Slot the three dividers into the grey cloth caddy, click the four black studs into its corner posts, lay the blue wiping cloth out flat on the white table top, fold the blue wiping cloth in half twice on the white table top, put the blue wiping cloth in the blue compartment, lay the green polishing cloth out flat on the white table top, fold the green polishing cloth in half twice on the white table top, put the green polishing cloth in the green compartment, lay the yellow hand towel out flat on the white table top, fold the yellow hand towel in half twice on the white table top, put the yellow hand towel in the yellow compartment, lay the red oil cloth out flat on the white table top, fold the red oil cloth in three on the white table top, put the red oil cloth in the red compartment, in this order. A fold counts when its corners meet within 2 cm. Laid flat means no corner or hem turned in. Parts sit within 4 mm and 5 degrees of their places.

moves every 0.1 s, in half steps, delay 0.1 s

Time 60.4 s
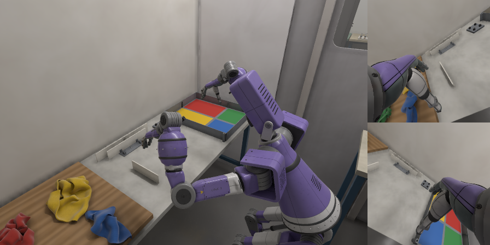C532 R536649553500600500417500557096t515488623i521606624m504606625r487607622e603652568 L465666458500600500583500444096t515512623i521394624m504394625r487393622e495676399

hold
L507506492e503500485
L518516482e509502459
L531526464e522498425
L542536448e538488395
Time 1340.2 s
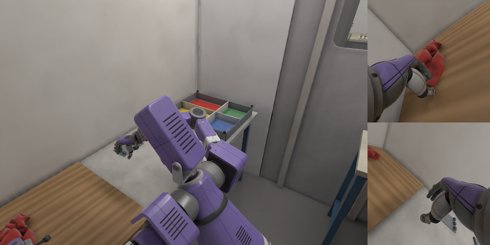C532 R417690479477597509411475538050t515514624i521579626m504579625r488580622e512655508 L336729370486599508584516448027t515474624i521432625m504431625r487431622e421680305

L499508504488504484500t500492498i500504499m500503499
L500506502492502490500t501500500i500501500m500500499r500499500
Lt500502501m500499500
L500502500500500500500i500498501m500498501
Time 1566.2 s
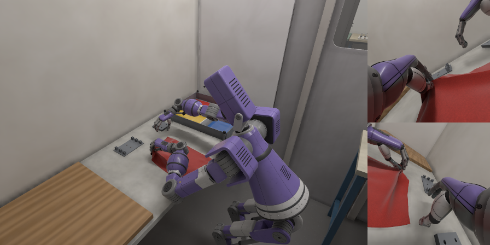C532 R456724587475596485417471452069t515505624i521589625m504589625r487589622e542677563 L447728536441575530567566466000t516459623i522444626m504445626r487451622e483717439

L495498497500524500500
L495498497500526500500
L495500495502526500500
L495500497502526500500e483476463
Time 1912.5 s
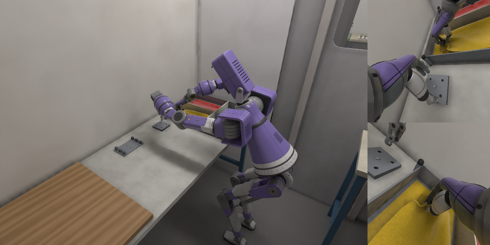C532 R486732662500600501413500549000t516541623i521556625m504556625r487552622e580662650 L453715620500599490499490401070t515496625i521411625m504411625r487410622e492677542

R495500503507500515500t499490501i500507500m500507500r500511500
R495500503507500511500t499493501i500503500m500504500r500506500
R493500504500500500500t499488501i500508500m500507500r500508500
R491502504496500493500i500503500m500503500r500503500
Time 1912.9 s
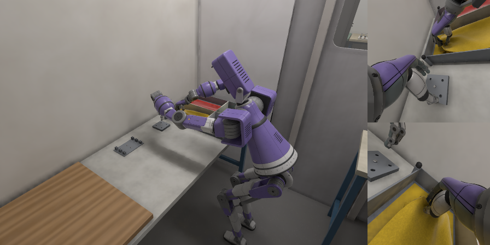C532 R485732662491599505413489548011t515535624i521561625m504561625r487561622e582663652 L453715620500599490499490401070t515496625i521411625m504411625r487410622e492677542

R489502505493500489500t499486500i500508500m500508500r500508500
R491502504493500489500t500491501i500503501m500503501r500503500e474494485
R493500504496500491500t500487500i500507500m500507500r500507500
R495500503497500495500t500487500i500507500m500507500r500507500
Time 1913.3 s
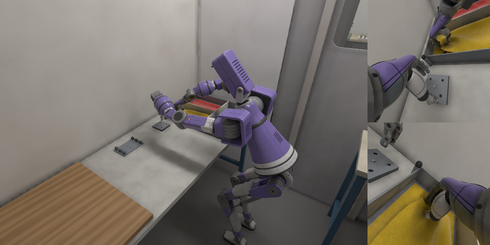C532 R483732663498600501413498549029t515523624i521568626m504567625r487567622e578663649 L453715620500599490499490401070t515496625i521411625m504411625r487410622e492677542

Rt500488500m500506500
R498500500t500492500
Rt500496500
Rt500499500
Rt501501500
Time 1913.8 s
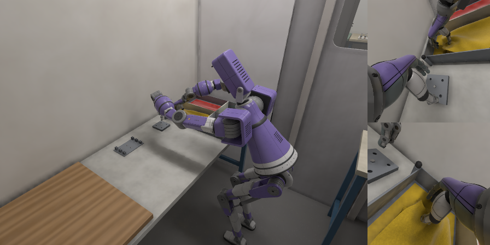C532 R482733664500600500413500548046t515513624i521574625m504574625r487574622e576663648 L453715620500599490499490401070t515496625i521411625m504411625r487410622e492677542

Rt501502500
Rt501503500
R500502502t501504500
Rt501505501
R500500502t501505501
Rt500505500
R500500500
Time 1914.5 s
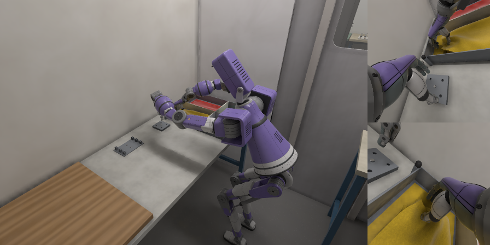C532 R482733664500600500413500549042t516517625i521574625m504574625r487574622e576663648 L453715620500599490499490401070t515496625i521411625m504411625r487410622e492677542

Rt500504500
hold
R500502500500500498500t500502500
R498502502496500493500
R498502500493500487500
R496506501492502483500
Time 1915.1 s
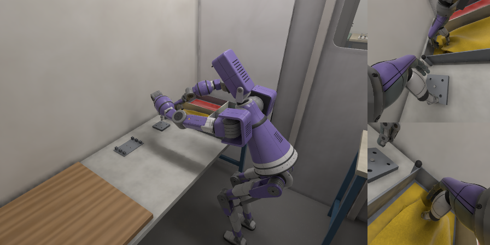C532 R482733664502600498413503549038t516521625i521574625m504574625r487574622e575664647 L453715620500599490499490401070t515496625i521411625m504411625r487410622e492677542

R497506503489502480500t499500499
R498506502487500478500
R500506500487500478500t499500500r500497500
R502506498489500480500t500504500i500498500m500499500r500495500
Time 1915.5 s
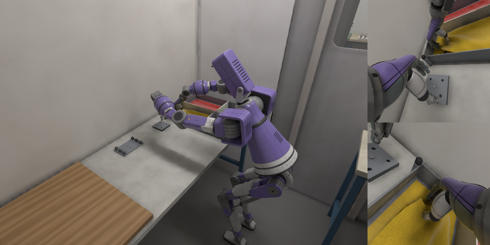C532 R482734664517598490415519548037t515522624i521574625m504574625r487574622e567667642 L453715620500599490499490401070t515496625i521411625m504411625r487410622e492677542

R502504500492500481500t500499501i500499500r500498500
R502502500492498483500t500503500i500495500m500495500r500496500
R503502497493498487500t500503500m500495500r500495500e447522436
R505502497496498493500t500504500i500495500m500495500e459520446
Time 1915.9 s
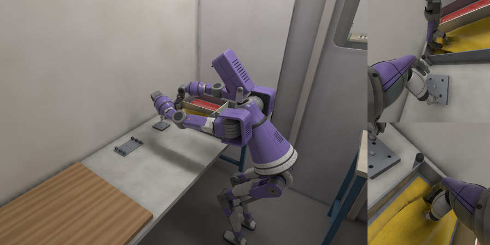C532 R483734663530594483418535546034t515523624i521572625m504572625r487570622e556672630 L453715620500599490499490401070t515496625i521411625m504411625r487410622e492677542

R506500499t500503500i500496500m500496500e470516458
Rt500502500i500498500m500499500r500497500e485506477
Rt501508498i500495499m500497499r500497500e495502495
Rt501513496i500492498m500496498r500497500e496502501
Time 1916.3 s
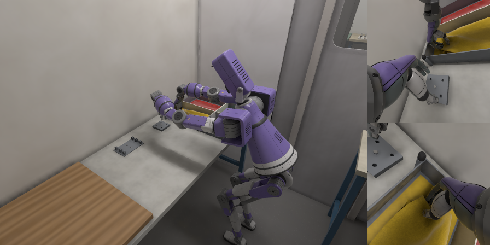C532 R484734663533592481419538544024t515528624i521567625m504567625r487565622e550675621 L453715620500600490499490400070t515496625i521411625m504411625r487410622e492677542

Rt501512497m500496499r500498500e496500501
R500502500m500497500r500498500e498500502
Rt500503500e498500502
Rt500499500i500500501r500498500e498500502
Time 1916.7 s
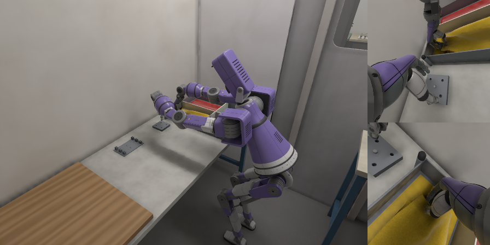C532 R484735663534592481419538544008t516539621i521560624m504563624r487562622e550675621 L453715620500599490499490401070t515496625i521411625m504411625r487410622e492677542

Rt499497501i500501501r500498500e498500500
Rt499496502r500498500e498500500
Rt499496502e498500500
Ri500501500r500498500e498500502
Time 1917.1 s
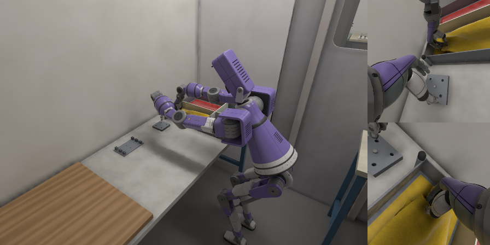C532 R484735663534592481419538544010t516536622i521561625m504562624r487560622e549675621 L453715620500599490499490401070t515496625i521411625m504411625r487410622e492677542

Rt500498501m500500501e498502502
Rt500498501
hold
Ri500500501m500499500r500499500
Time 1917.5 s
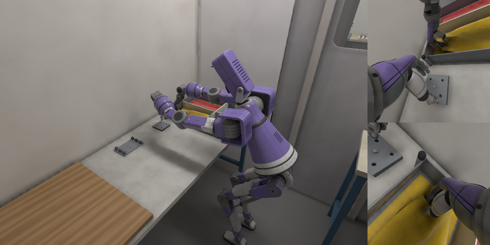C532 R484735663534592482419538544013t515534624i521562625m504562625r487558622e550675621 L453715620500599490499490401070t515496625i521411625m504411625r487410622e492677542

R497498503502500500500t500498500e511492522
R495498503507498503500t500496500i500502500m500502500r500504500e541478563
R498500502510498508500t500494500i500504500m500504500r500508500
R496494501513496513500t499490500i500509500m500509500r500512499
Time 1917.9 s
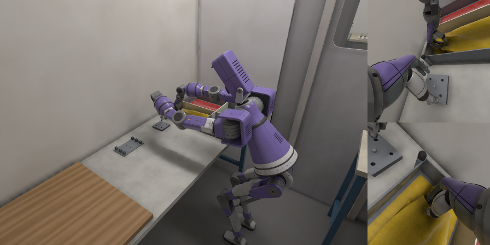C532 R484735663534593484419538545015t516532624i521562625m504562625r487558622e553673627 L453716620500599490499490401070t515496625i521411625m504411625r487410622e492677541

R498500498515494511500t500495500i500504500m500504500r500507500
R495498495515490511500t500491500i500507500m500507500r500509500
R495498495512486508500t500495500i500502500m500503500r500504500
R497500495509482502500t500492500i500505500m500505500r500506500
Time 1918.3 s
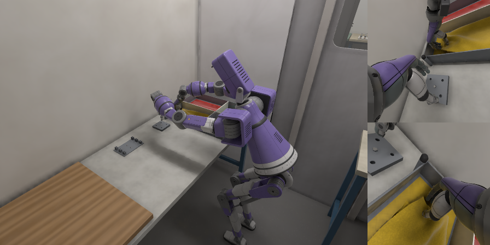C532 R483734663526597496414525544030t515524624i521569625m504569625r487569622e563668638 L453715620500599490499490401070t515496625i521411625m504411625r487410622e492677542

R496502493506478499500t500493500m500503500e500492500
R496502493506478499500t500493500i500503500m500503500r500503500
R496500493508478498500t500494500i500503500m500503500r500502500
R496500493508478498500t500496501i500502500m500502500
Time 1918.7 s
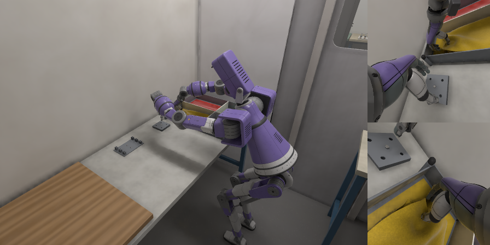C532 R482734662525597505408522532042t515517624i521574625m504574625r487575622e564666639 L453716620500599490499490401070t515496625i521411625m504411625r487410622e491678542

R498502492508478498500t500497501i500502500m500502500r500502500
R499502494508478498500
R499500496506480499500i500501500m500501500
R499502496504484499500
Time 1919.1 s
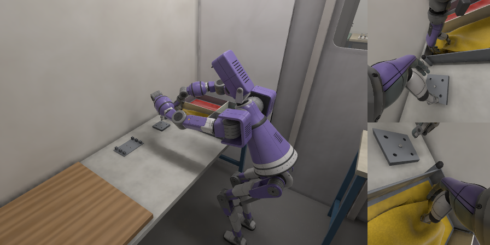C532 R481734661525596516404522517049t515513625i521577625m504577625r487577622e564666640 L453715620500599490499490401070t515496625i521411625m504411625r487410622e491677542

R500502498502490500500t500501500
hold
Rt500502499
R500502500500500500500t500502499
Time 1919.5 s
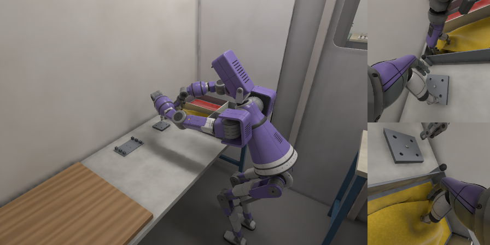C532 R481734661524595519403522510047t515515624i521577625m504577625r487577622e565666640 L453715620500599490499490401070t515496625i521411625m504411625r487410622e491677542

Rt500503499i501501500
Rt500502500
hold
R502502500500504500500
R502502502498510498500i500501500r500498500
R503502503495514497500t500505500i500498500m500498500r500494500
R505504505495518497500t501509499i499495500m500497499
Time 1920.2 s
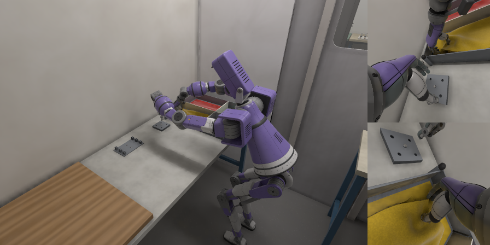C532 R481734661525595517404523514046t515516624i521577625m504577625r487576622e564666640 L453715620500599490499490401070t515496625i521411625m504411625r487410622e491677542

R506504507495520497500t501514498i499492499m500496499
R506502507495518497500t501508499m500497500r500497500
R506502507493518497500t500509499i500493500m500495500r500497500
R503500505494520499500t500503500i500497500r500496500
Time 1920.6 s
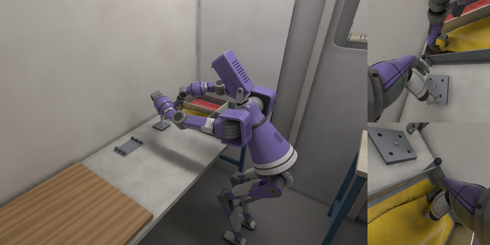C532 R483735662529595510407525526029t516528623i520570624m504573625r487571622e563667639 L453715620500599490499490401070t515496625i521411625m504411625r487410622e491677542

R503498505496520499500t499493501i501503501m500499500r500499500
R503498505495516497500t499494502i500501501m500499501r500501500
R505500503496512493500t500499500i500499500r500497500
R506502499496506491500t500507499i500495499m500498500
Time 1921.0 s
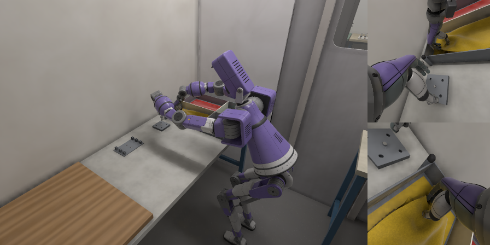C532 R483735663531595501412528538030t515525624i521570625m504570625r487569622e562668637 L453715620500599490499490401070t515496625i521411625m504411625r487410622e491677542

R506502499496504491500t501513497i500493498m500497498r500496500
R504500501t501512498i500493499m500497499
R504498499501502506500t501509498m500497499r500498500
R504496499501502514500t500506499i500496500m500497500r500498500
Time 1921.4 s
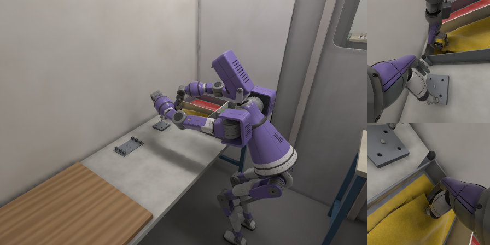C532 R485735662535594499414533539013t516537622i521562624m504567624r487565622e559669635 L453715620500599490499490401070t515496625i521411625m504411625r487410622e491677542

R506496499502502518500t500504499i500496499m500497500r500497500e543476537
R504494499502502520500t500504499i500496499m500497500r500497500
R504494499502502520500r500497500
R504496499502502520500t500502500i500498500m500498500
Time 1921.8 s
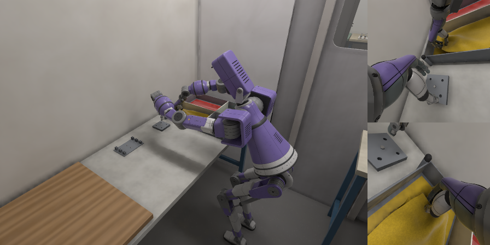C532 R485734662522598500411520541005t516541621i521559623m504564624r487561622e567664642 L453715620500599490499490401070t515496625i521411625m504411625r487410622e491678542

R506496499502500520500t500500501r500498500
R506496499500500520500
R504498499500500518500t500499500i500499500r500498500
R504498501500500518500t500499500
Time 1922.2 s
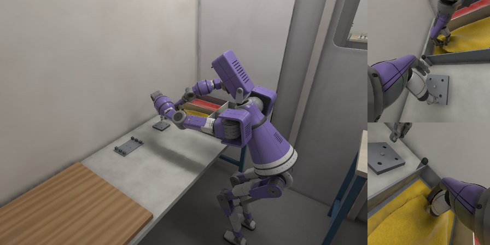C532 R486733662507600501409506542005t516541622i521559624m504562624r487559622e576662648 L453715620500599490499490401070t515496625i521411625m504411625r487410622e491678542

R504498501500500520500t500497501i500500501m500500501r500501500
R506498499502500518500t499491502i500503501r500504500
R503500497501500514500t499492502i500503501e523496509
R502500500500500510500
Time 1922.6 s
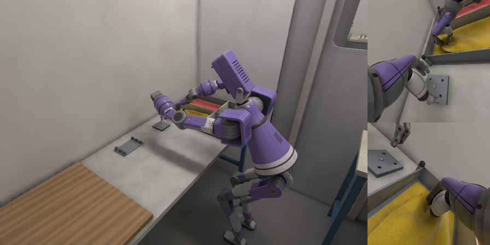C532 R486732662493600503410493542011t515536623i521560625m504562625r487561622e582662651 L454715620500599490499490401070t515496625i521411625m504411625r487410622e491678542

hold
Rt500498501
hold
hold
R498500500500502498500t500495500i500503500m500503500r500503500
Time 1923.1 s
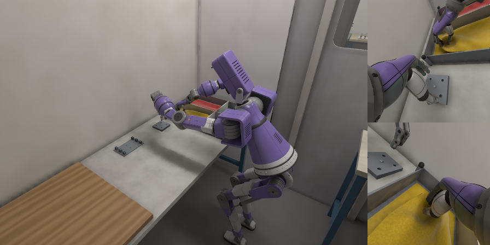C532 R486732662490599503410490542015t515532624i521562625m504562625r487562622e584662652 L453715620500599490499490401070t515496625i521411625m504411625r487410622e491678541

R498502500499504494500
R496502501497504488500t500488500i500508500m500508500r500508500
R497502503497506486500t500493501i500503500m500502500r500503500
R496504501497504484500t500488500i500506500m500506500r500507500
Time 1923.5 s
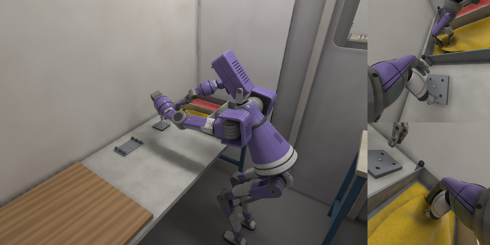C532 R486733662496600501411496545026t515526624i521567625m504568625r487568622e582662651 L453715620500599490499490401070t515496625i521411625m504411625r487410622e491678541

R498506500497502484500t500493500i500502500m500502500r500502500
R500506498497502484500t500487499i500508500m500508500r500508500
R500506498497502484500t500493500i500503500m500503500r500502500
R498504498497502486500t501488500i500507500m500507500r500507500
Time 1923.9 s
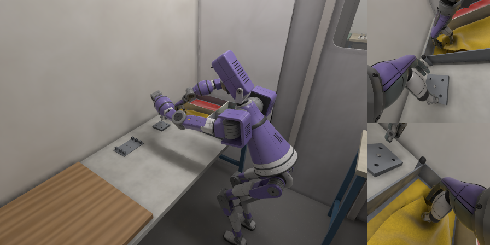C532 R486734662508600498412508547041t515517624i521573625m504573625r487574622e576662648 L453715620500599490499490401070t515496625i521411625m504411625r487410622e491678541

R498502498500500490500t501491500i500505500m500505500r500505500
hold
Rm500502500
Rt500499500
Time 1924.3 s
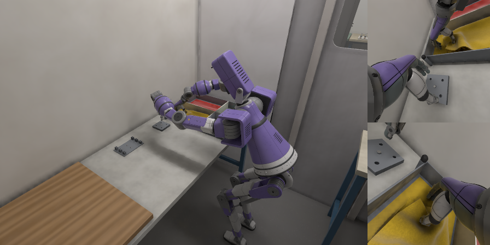C532 R486734662514599498413514547056t515508624i521579625m504579625r487579622e573663646 L453715620500599490499490401070t515496625i521411625m504411625r487410622e491678541

Rt500501500
Rt500502500
R500502498t500503501
R499502496t500504501
R498502492t500505501
R498500492t500505500
R498500492t501505500
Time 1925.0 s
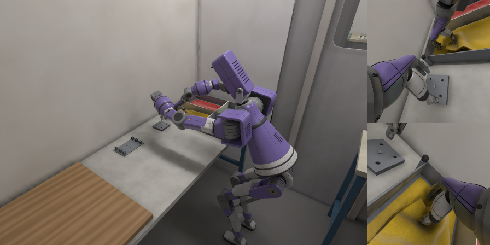C532 R486734661514599498413513547053t514511625i521579625m504579625r487579622e573663646 L453715620500599490499490401070t515496625i521411625m504411625r487410622e491678542

R500502492t501504500
R500502492
R499502494t502502500
Re497494497
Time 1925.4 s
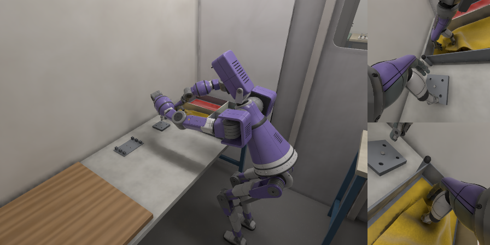C532 R486734659514599498412513547049t513515625i521579625m504579625r487579622e573663646 L453715620500599490499490401070t515496625i521411625m504411625r487410622e491678542

R500502498
Rt503500500
hold
hold
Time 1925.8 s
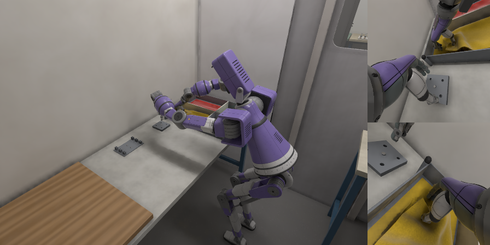C532 R485735659514599498413513547048t514516624i521579625m504579625r487579622e572662645 L453715620500599490499490401070t515496625i521411625m504411625r487410622e492677542

Rt503499500
R500500498
R501500496t504499500
R501500494t503498500
R501500494t503498500
R499500494
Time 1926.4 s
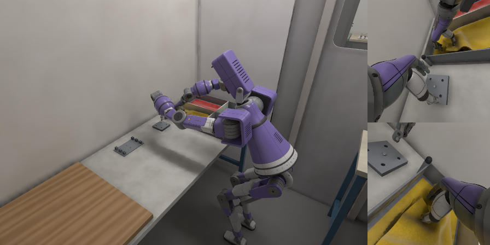C532 R486734658514599498413513547048t516516624i521579625m504579625r487579622e572661646 L453715620500599490499490401070t515496625i521411625m504411625r487410622e492677542

R499500494t502498500
R499502494
R499502494
Rt501498500
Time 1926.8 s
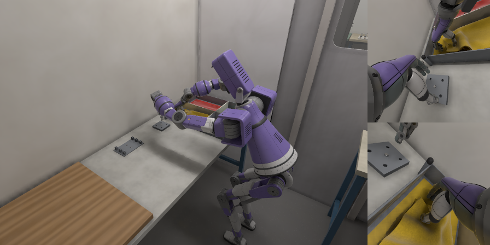C532 R485734657514599498413513547049t516515624i521579625m504579625r487579622e572661645 L453715620500599490499490401070t515496625i521411625m504411625r487410622e492677542

R500502498
hold
R502502500
hold
Rt501499501
R500500502t500499501
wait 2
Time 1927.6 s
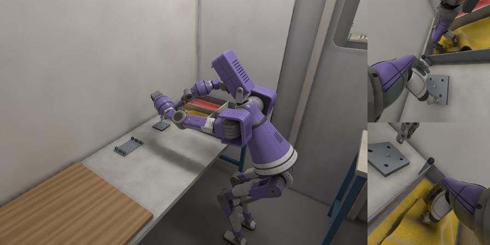C532 R485735656514599498413514547049t516515625i521579625m504579625r487579622e572661645 L453715620500599490499490401070t515496625i521411625m504411625r487410622e492677542

R500498500
R500496500
R500492500t499498500
R498488500
R500488500
